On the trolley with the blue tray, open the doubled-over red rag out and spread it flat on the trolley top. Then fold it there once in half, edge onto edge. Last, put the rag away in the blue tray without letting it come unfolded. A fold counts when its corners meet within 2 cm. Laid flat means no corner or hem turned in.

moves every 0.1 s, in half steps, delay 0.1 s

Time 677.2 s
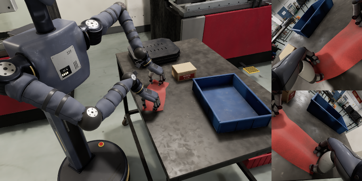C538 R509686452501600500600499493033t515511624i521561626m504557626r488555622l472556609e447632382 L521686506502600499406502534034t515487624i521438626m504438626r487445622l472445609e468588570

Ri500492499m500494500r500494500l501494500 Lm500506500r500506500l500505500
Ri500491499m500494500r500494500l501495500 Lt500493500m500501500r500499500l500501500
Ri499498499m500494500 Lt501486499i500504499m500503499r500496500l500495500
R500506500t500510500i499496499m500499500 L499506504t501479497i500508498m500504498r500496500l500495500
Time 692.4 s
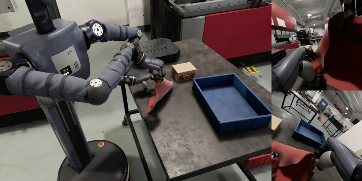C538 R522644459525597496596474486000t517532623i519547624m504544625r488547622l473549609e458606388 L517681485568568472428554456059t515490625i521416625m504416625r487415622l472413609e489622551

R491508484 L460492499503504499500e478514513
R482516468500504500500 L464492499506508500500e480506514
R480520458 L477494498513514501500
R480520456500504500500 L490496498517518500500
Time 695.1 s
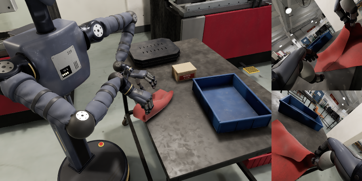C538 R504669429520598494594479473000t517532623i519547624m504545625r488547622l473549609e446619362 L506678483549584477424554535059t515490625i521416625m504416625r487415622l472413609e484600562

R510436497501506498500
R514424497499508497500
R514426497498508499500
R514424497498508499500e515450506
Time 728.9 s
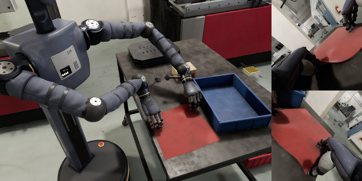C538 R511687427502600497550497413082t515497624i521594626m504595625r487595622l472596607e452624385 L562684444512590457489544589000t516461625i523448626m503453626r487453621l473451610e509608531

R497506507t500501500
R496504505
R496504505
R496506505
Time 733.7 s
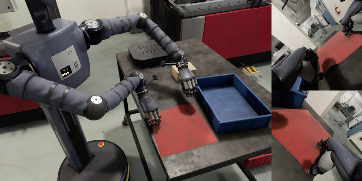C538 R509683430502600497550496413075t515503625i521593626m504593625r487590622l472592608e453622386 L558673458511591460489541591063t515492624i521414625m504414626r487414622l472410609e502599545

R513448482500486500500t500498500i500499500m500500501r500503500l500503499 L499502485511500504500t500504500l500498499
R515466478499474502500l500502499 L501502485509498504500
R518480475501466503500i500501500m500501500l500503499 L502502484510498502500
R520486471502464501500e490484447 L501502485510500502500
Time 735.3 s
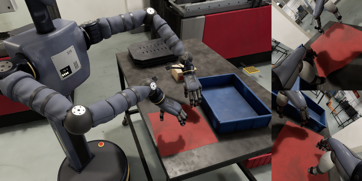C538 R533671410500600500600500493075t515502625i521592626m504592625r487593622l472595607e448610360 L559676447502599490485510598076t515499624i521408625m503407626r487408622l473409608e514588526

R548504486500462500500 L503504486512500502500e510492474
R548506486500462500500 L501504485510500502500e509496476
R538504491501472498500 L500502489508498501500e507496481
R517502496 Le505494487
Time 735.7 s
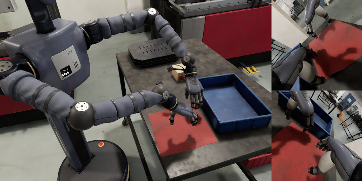C538 R544672407499600500598501520075t515502625i521592626m504592625r487593622l472595607e451610366 L559677445500600498484502599076t515499624i521408625m504407626r487408622l473409608e516587521

R503498499501496498500
L498498499
hold
hold
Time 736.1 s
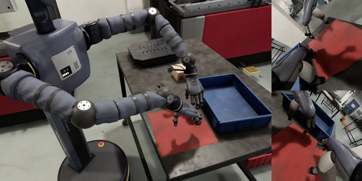C538 R545672407500600500597500523075t515502625i521592626m504592625r487593622l472595607e451611365 L559676444501600499483501599076t515499624i521408625m504407626r487408622l473409608e516586521

L502520494e504524495
L506536490e506538490
L506538490
L506530490500500500500
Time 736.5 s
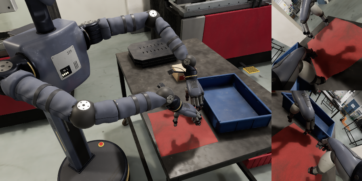C538 R545672407500600500597500523075t515502625i521592626m504592625r487593622l472595607e451611365 L560681443500600499484501599076t515499624i521408625m504407626r487408622l473409608e517592519

R500500500 L505524491
L503522493
L501514496
hold
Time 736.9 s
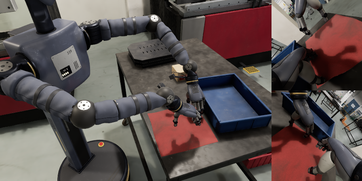C538 R545672407500600500597500523075t515502625i521592626m504592625r487593622l472595607e451611366 L561687441500600499483501599076t515499624i521408625m503407626r487408622l473409608e517595516

hold
Lm501500500
L500504500
L500506500
hold
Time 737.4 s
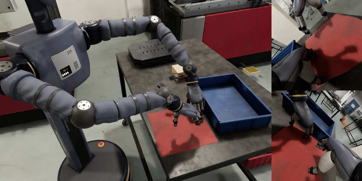C538 R545672407500600500597500523075t515502625i521592626m504592625r487593622l472595607e451611366 L561687441500600499483501599076t515499624i521408625m504408625r487408622l473409608e517596516

L497506501
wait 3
L497506514
L495506536501500503500
L492508555501498503500m499501500
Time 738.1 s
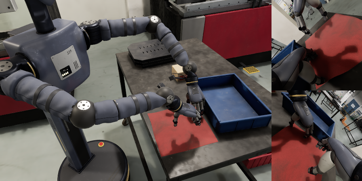C538 R545672407500600500597500523075t515502625i521592626m504592625r487593622l472595607e451611366 L561687443500600499483501599076t515498624i521408625m504407625r487408622l473409608e517595518

L491508563502496501500
L491508563502496501500
L490508560m500502500
L492508548
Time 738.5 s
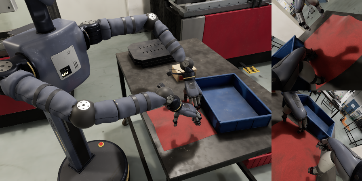C538 R545672407500600500597499523075t515502625i521592626m504592625r487593622l472595607e451611366 L559687455500600499481501598076t515498624i521408625m503407625r487408622l473409608e513594528

L496508526
hold
hold
L495488502500498500500m500502501
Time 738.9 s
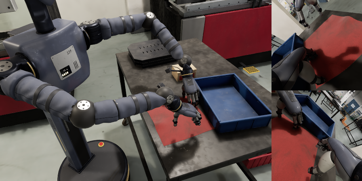C538 R545672407500600500597500523075t515502625i521592626m504592625r487593622l472595607e451611366 L559687459500600499481501598076t515498624i521408625m504407625r487408622l473409608e512594530

L493466502
L490442498e487480529
L482426495m500499500e480482535
L475412493e477476536
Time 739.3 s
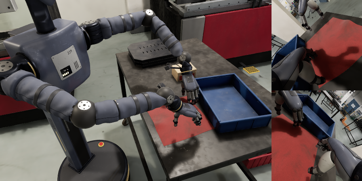C538 R545672407500600500597500523075t515502625i521592626m504592625r487593622l472595607e451611366 L557679459500600499480501598075t515499624i521408625m504409626r487408622l473409608e509590536

L474412490e480470529
L481446495
L493482497
hold
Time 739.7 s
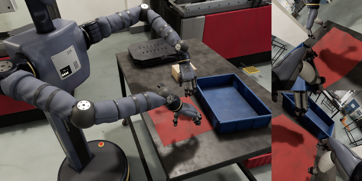C538 R545672407500600500597500523075t515502625i521592626m504592625r487593622l472595607e451611366 L552664458500600499480501598076t515499624i521408625m504408625r487408622l473409608e506586540

hold
R474508477 L500500500
R451516455
R440520443
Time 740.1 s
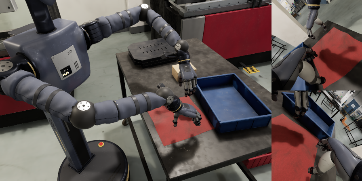C538 R542673404500600500597500523075t515502625i521592626m504592625r487593622l472595607e447611359 L553664458500600499480501598076t515499624i521408625m504408625r487408622l473409608e506586540

R445520449500498500500
R465514469
hold
R499500502
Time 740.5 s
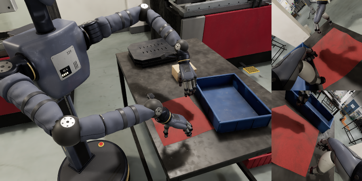C538 R532676395501600500597499524075t515502625i521592626m504592625r487593622l472595607e441612350 L553664458500600500480500598076t515499624i521408625m504408625r487408622l473409608e506586540

hold
hold
L498496495
L497494486494500500500
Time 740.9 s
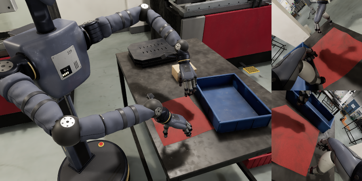C538 R532677396501600500597500524075t515502625i521592626m504592625r487593622l472595607e441612350 L553664458500600499480501598076t515499624i521408625m504408625r487408622l473409608e506586540

L496490473487498499500
L494486459481496499500
L492480443475494499500
L491474434470490499500e505502491
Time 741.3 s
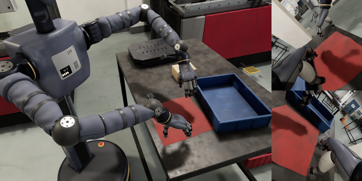C538 R533677396500600500597500524075t515502625i521592626m504592625r487593622l472595607e441612350 L552662451501599489478511597076t515499624i521408625m504408625r487408622l473409608e506587540

L489466427466486500500e505498491
L492458426463482501500e505504493
L494454427461480502500e505510493
L497454430460474504500e508516490
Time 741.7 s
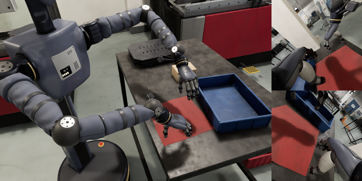C538 R532677396501600500597500524075t515502625i521592626m504592625r487593622l472595607e441613350 L550653434503593464467535588076t515499624i521408625m504408625r487408622l473409608e508588537

L500456438461468507500e509514488
R500500500 L503458448462462509500e508514490
L508468462468458511500e509518488
L511480476475454514500e507518488
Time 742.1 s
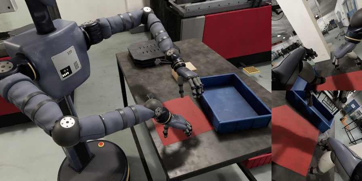C538 R533676396501600500597500524075t515502625i521592626m504592625r487593622l472595607e441612350 L551644421511580441445554564076t515499624i521408625m504408625r487408622l473409608e509591535

L508494490483450517500e506520490
L505508504490450520500e506516490
L498524516498450523500e506516490
L489536528505450526500e507516488
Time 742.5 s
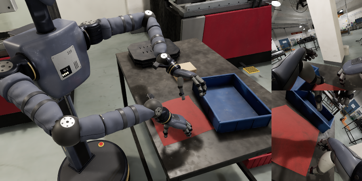C538 R533676396500600500597500524075t515502625i521592626m504592625r487593622l472595607e441612350 L553643419522576438420550533076t515499624i521408625m504408625r487408622l473409608e511595532

L479548537513454527500e506520485
L468554545520458527500e505518487
L457554552523462528500e504514489
L450552553528466528500e504518489
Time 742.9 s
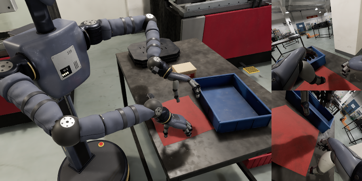C538 R533676396501600500597500524075t515502625i521592626m504592625r487593622l472595607e441612350 L548654429524586455405531507076t515499624i521408625m504408625r487408622l473409608e512598530

L445546554530472527500e504516484
L441542552533478526500e504514489
L444534551532482523500e503514493
L448526546529486520500
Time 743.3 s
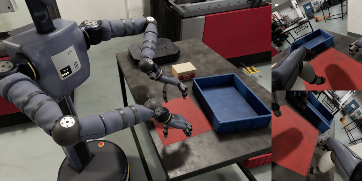C538 R533676396501600500597500524075t515502625i521592626m504592625r487593622l472595607e441612350 L535665442513597480401511493076t515499624i521408625m504408625r487408622l473409608e512602528

L455518540524490516500
L462512532521494512500
L472508523516496508500
L484504515510498506500
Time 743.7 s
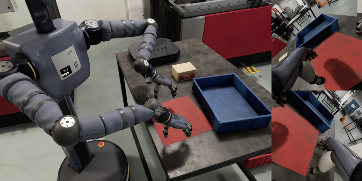C538 R533676396501600500597500524075t515502625i521592626m504592625r487593622l472595607e441612350 L525669451503600497401502487076t515499624i521408625m504408625r487408622l473409608e513603526

L493502506
L499500502
hold
hold
R499502502 L498504499
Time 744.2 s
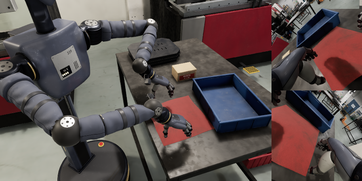C538 R533676396501600500597500524075t515502625i521592626m504592625r487593622l472594607e441612350 L524669452501600500401501486076t515499624i521408625m504408625r487408622l473409608e513603526

R501512509 L485526494
R502524516 L473550492
R502528516 L473554492
R500526511 L481548495
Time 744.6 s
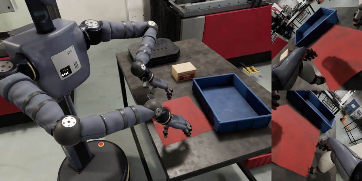C538 R533680398500600500597500524075t515502625i521592626m504592625r487593622l472595607e442615352 L520676451501600500401501486076t515499624i521408625m504408625r487408622l473409608e513608523

R499524504 L486538497
R498520499 L492532499
R500518500 L496526499
R500518500 L498524499
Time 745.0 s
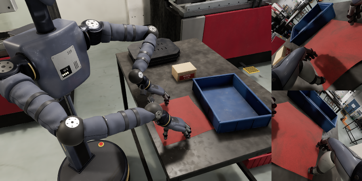C538 R533685399500600500597500524075t515502625i521592626m504592625r487593622l472595607e442617354 L518684450501600500401501486076t515499624i521408625m504408625r487408622l473409608e513612521

L500514500
hold
hold
R500500500
L500500500
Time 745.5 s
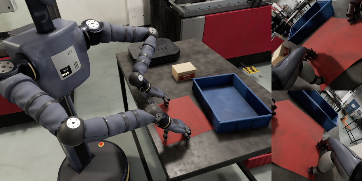C538 R533687399501600500597500524075t515502625i521592626m504592625r487593622l472594607e442618354 L517686450501600500401501486076t515499624i521408625m504408625r487408622l473409608e513613521

R500504500 L500504500500498500500
R499508502503500499500 L499508502
R499508502 L499508502
hold
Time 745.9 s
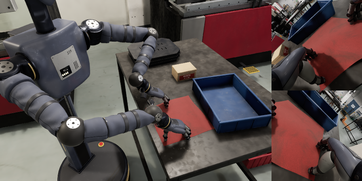C538 R533687399501600501597499524076t514501625i521592626m504592625r487593622l472595607e442618354 L518687450501600500401501486076t515498624i521408625m504407625r487408622l473409608e513613520

hold
hold
hold
R497508501 L496506505
R492508505t502500500 L491506512
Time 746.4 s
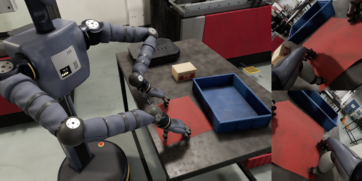C538 R533687399501600501597499524076t514501625i521592626m504592625r487593622l472595607e442618354 L517687451501600500401501486076t515499624i521408625m504407625r487408622l473409608e513613521

R486508508m499500501 L487506518
R486508509 L485506522
R486508509 L483506521m500501500
R486508509 L484506520
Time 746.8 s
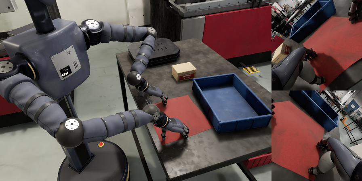C538 R530687401501600501597498524076t515501624i521592626m503593626r487593622l472595607e441618353 L514687454501600500401501486076t515499624i521408625m504407625r487408622l473409608e511613524

R489508506m501499500 L488506515
L494504510
Rt502500500
hold
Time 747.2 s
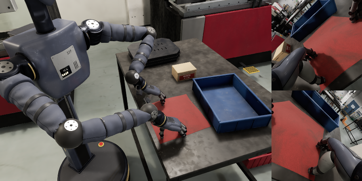C538 R529687402501600501597498524076t515501624i521592626m504593625r487593622l472595607e440619353 L513687456501600500401501486076t515499624i521408625m504408625r487408622l473409608e511613526

hold
R499492497m499499500 L499490502
R499476497 L499474502t499500500
R506462502 L506460500
R514458508500502500500t499500500 L518458505
